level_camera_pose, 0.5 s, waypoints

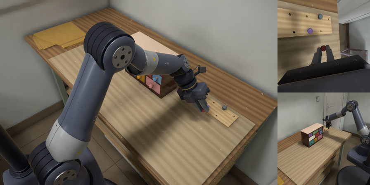R 266 657 545, 55 80 -23, 65 -59 -49, 18. Base. Camera 747, 1 72 69, 100 -1 0
R567664386555580477565441451018 B500500500

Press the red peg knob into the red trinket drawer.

R533660393582555484557426535000
